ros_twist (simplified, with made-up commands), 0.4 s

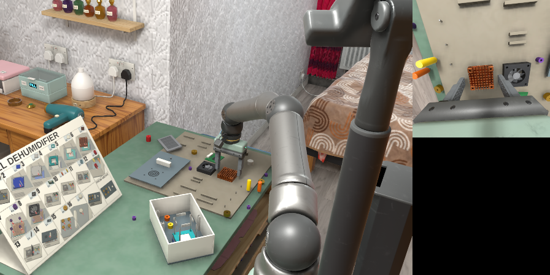R 429 -553 40, 0 0 -100, 100 1 0, 76. Base. Camera -114 744 921, 39 -79 -47, -88 -46 5

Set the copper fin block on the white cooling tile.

twist: {linear: {x: -0.002, y: -0.003, z: -0.033}, angular: {x: 0.00, y: 0.00, z: 0.00}}
gripper: {position: 0.076}
cmd_vel: {linear: {x: 0.000, y: 0.000}, angular: {z: 0.000}}
